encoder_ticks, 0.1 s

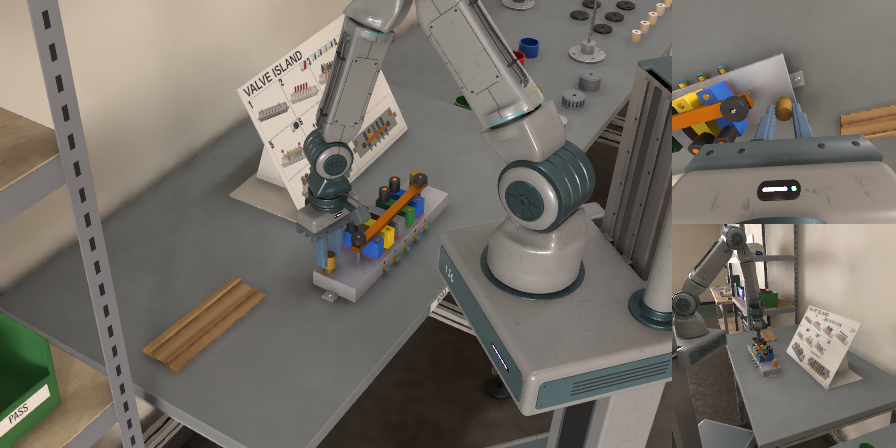R joints 59 37 20 133 -46 17 -116, 330 -240 64, 0 0 -100, 89 46 0, 23. Torso joints 602. Base. Camera 692 1003 1148, -23 -75 -62, -96 29 0
2722,2468,2276,3557,1527,2242,730,23,602,0,0,2048

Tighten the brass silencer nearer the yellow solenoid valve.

2661,2457,2208,3556,1651,2218,952,0,602,0,0,2048
